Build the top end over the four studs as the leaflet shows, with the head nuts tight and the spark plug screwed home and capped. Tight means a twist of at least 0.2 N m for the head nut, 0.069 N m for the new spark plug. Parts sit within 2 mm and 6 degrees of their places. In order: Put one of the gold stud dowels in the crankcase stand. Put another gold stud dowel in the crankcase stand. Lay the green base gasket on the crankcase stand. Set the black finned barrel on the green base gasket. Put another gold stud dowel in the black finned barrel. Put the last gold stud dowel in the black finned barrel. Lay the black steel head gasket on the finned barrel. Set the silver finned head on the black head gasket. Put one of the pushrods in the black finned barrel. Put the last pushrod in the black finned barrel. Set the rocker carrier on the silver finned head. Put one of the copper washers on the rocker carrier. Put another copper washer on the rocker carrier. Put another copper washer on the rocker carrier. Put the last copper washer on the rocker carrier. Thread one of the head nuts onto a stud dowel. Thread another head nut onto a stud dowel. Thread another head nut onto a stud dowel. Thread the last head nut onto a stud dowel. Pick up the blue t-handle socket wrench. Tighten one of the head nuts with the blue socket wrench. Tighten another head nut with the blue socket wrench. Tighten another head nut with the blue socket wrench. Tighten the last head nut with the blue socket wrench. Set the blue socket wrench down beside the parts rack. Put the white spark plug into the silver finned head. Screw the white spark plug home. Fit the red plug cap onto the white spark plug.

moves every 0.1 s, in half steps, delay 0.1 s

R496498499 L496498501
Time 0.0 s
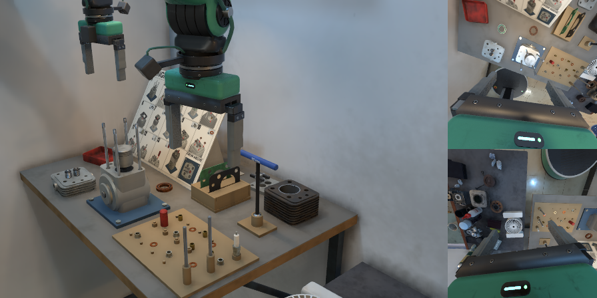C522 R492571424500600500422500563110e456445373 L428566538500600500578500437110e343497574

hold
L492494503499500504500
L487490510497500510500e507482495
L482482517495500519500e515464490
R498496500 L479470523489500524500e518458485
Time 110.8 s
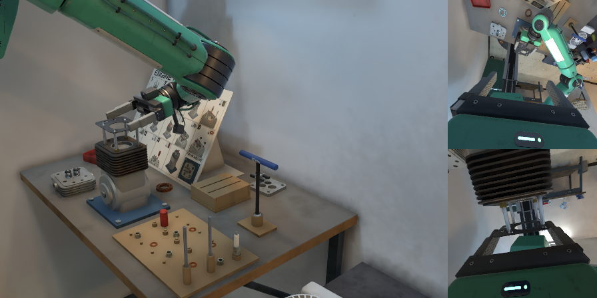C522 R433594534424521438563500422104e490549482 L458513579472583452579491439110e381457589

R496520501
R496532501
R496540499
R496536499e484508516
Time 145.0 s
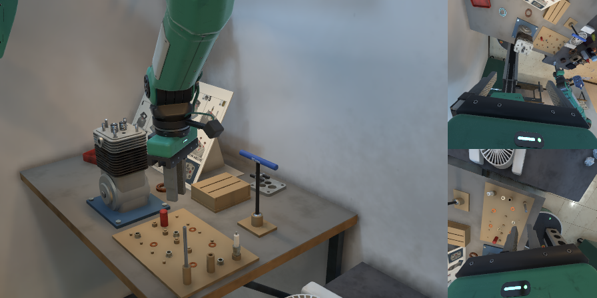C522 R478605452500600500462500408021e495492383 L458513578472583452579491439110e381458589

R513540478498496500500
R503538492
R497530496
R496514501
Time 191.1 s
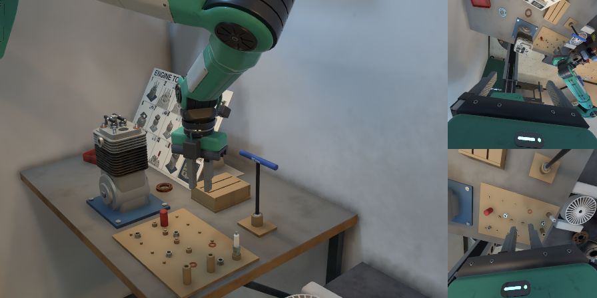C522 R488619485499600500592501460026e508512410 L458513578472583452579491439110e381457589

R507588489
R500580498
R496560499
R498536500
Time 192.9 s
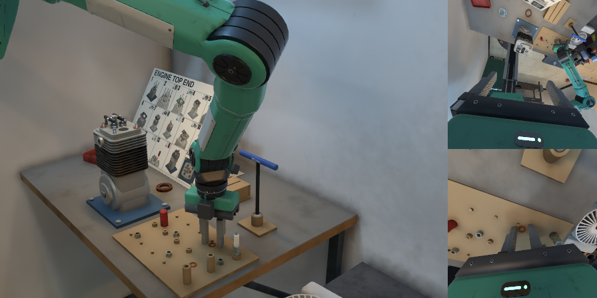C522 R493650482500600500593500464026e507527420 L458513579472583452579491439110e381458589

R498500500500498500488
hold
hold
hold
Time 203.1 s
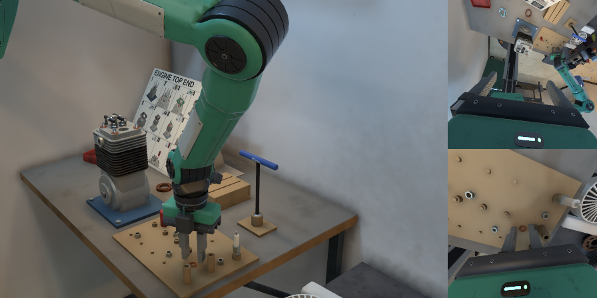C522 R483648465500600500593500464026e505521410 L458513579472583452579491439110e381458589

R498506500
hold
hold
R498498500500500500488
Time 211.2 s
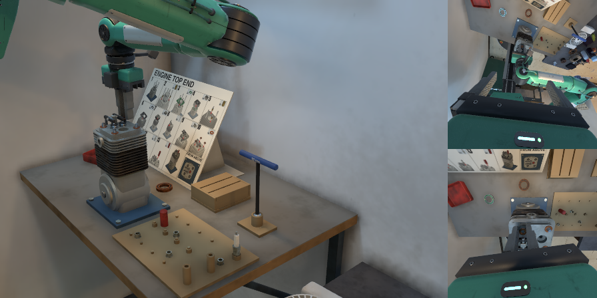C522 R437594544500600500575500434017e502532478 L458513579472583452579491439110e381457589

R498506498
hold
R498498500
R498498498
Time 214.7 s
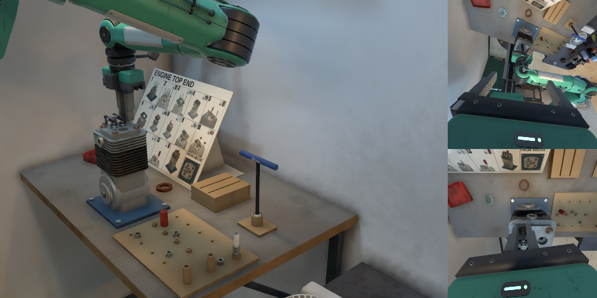C522 R437595545500600500575500434017e502533478 L458513579472583452579491439110e381457589

hold
R496500499
R496502499
R498504498
R498504498
hold
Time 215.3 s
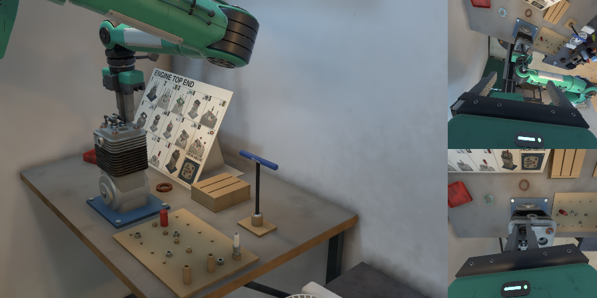C522 R437596544500600500575500434017e501533478 L458513579472583452579491439110e381457589

hold
R498500500500500500514
R498500500500500500507
hold
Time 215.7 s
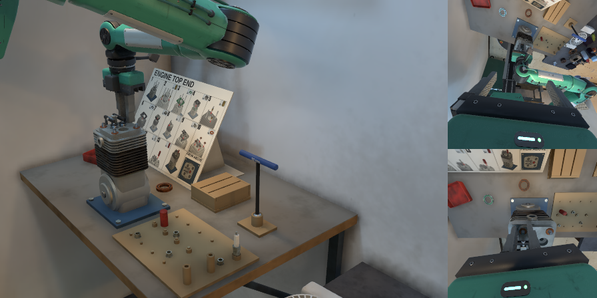C522 R437596544500600500575500434031e501533478 L458513579472583452579491439110e381457589

hold
R496498499
hold
hold
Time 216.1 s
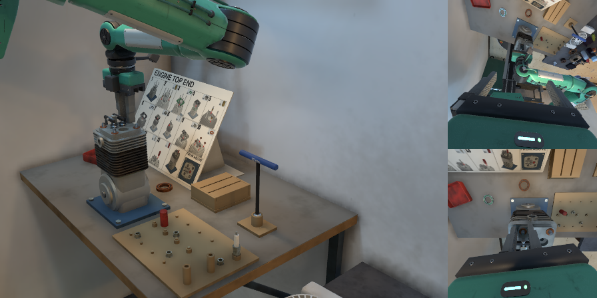C522 R437596544500600500575500434024e501533478 L458513579472583452579491439110e381457589

hold
R498486500500500500503
R498470498
R499446494500502498495
R502430488500506498500
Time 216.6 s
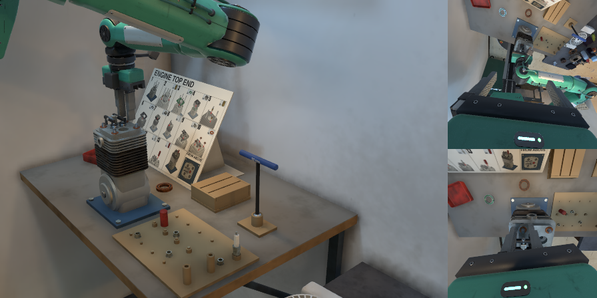C522 R437593544500600500575500434027e502532478 L458513579472583452579491439110e381457589

R506444469500514500500
R509472448500524500500
R511508424500538500500
R515532403500548500500
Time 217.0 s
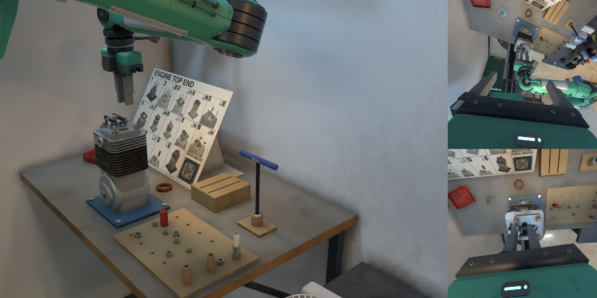C522 R439583536501600501565500424022e506529469 L458513579472583452579491439110e381457589

R519544388498556500500
R522546382498560500500
R523550380500560500500
R524554384500558500500
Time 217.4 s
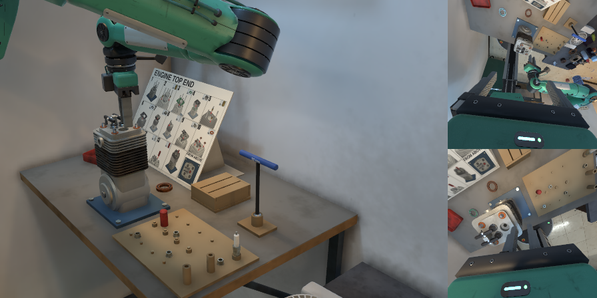C522 R443591515500600500533500406022e508531449 L458513578472583452579491439110e381457589

R519566404500548500500
R513578432500536500500
R507588461498520500500
R503594481498510498500
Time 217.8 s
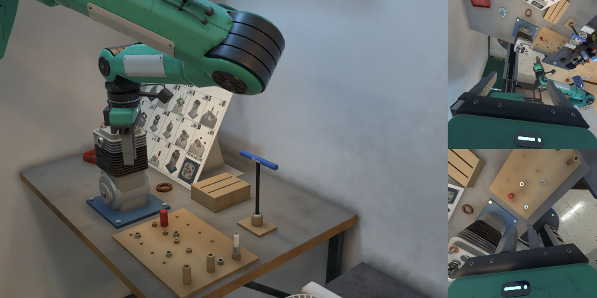C522 R448606494500600501497501400022e506531425 L458513578472583452579491439110e381458589

R501598494
R500598498e488532514
R500594498
R498586498502500500500
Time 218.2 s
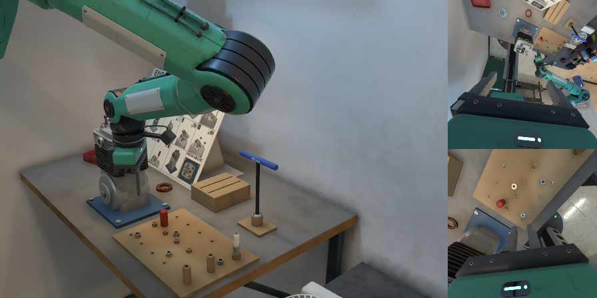C522 R449630492500600499493499400022e502540426 L458513579472583452579491439110e381458589

R498562498
R498538498
R498516500
hold
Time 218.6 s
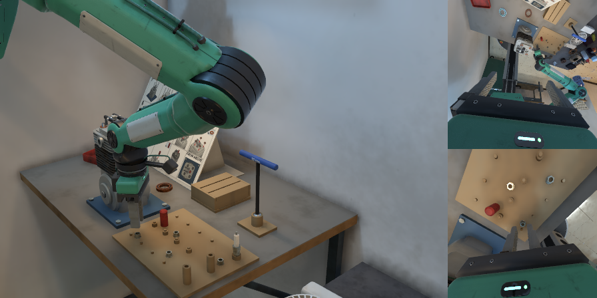C522 R449642492500600500493500400022e500544427 L458513578472583452579491439110e381458589

hold
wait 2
R498504500
R496512501
R494520499
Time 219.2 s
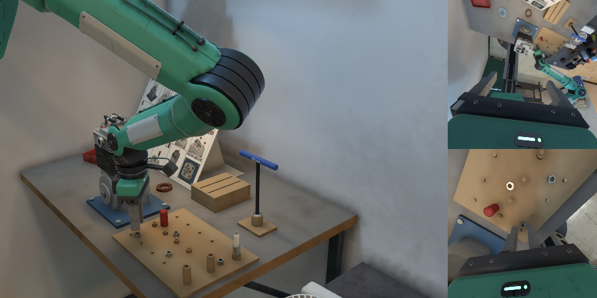C522 R449643492500600500493500400022e499545427 L458513579472583452579491439110e381458589

R495524497
R497522496
R496516499
hold
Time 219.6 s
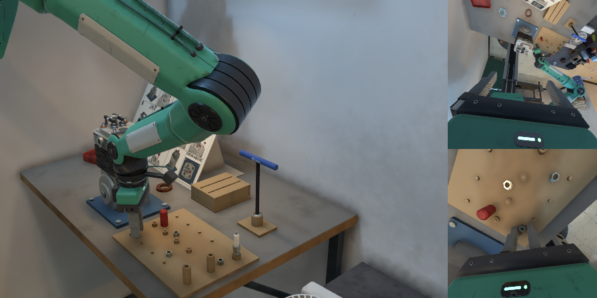C522 R449648491500600500493500400022e498547428 L458513579472583452579491439110e381458589

hold
R498498500500500500487
hold
hold
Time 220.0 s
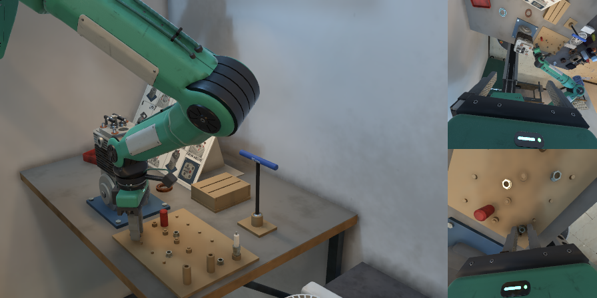C522 R449649491500600500493500400020e498548428 L458513579472583452579491439110e381458589

hold
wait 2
R498486498
R498470498
R498446498
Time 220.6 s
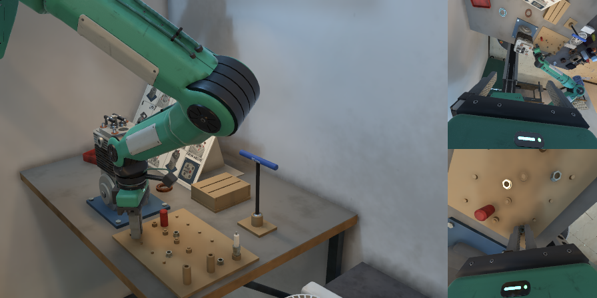C522 R449648491500600500493500400012e498547428 L458513579472583452579491439110e381458589

R498422498
R500398500
R498382502
R497374508
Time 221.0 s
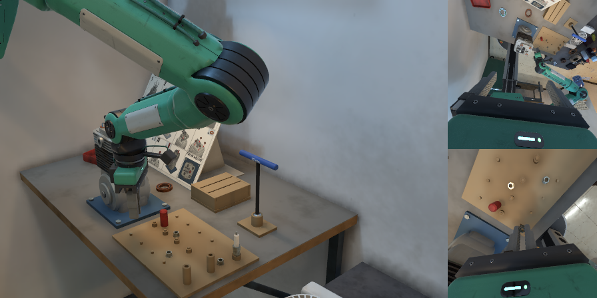C522 R449632491500600500493500400012e501540424 L458513579472583452579491439110e381458589

R495376521
R495390551e521476548
R493406582498502500500
R493422606
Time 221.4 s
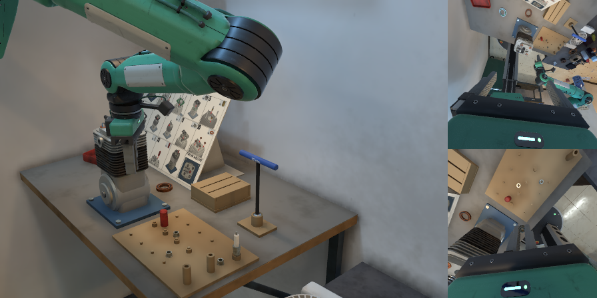C522 R448607497500600501493501400012e506532427 L458513578472583452579491439110e381458589

R492438612500504500500
R489450607
R489458590500502500500
R490472570
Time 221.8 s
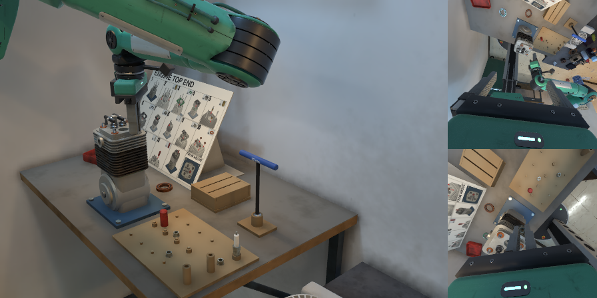C522 R447592522500600500490500400012e507534453 L458513579472583452579491439110e381458589

R493486549
R496504527
R495516509
R496512501
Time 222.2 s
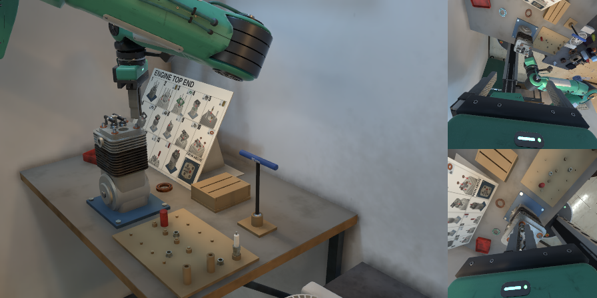C522 R446590531500600500490500401012e505535460 L458513579472583452579491439110e381457589

hold
R498498500500502498500
hold
hold
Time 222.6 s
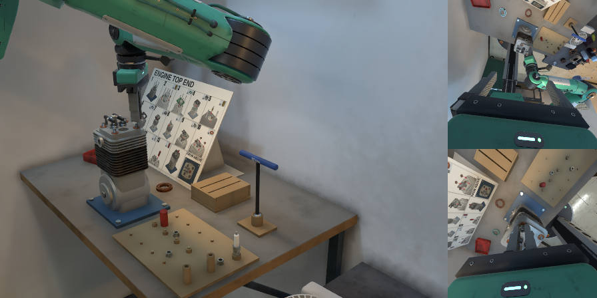C522 R446591532500600500490500401012e505536460 L458513578472583452579491439110e381457589

hold
hold
R496500499
R496502499
R494502499
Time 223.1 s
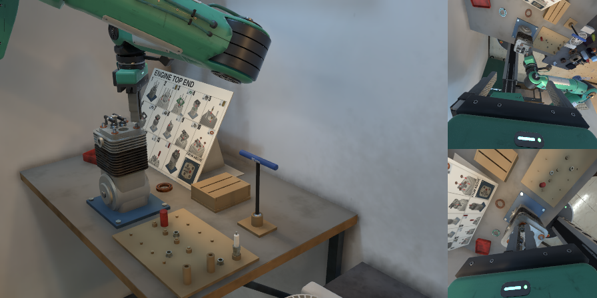C522 R446592532500600500489500401012e505536460 L458513579472583452579491439110e381458589

R494504499
R494504499
R496504499
R496502501
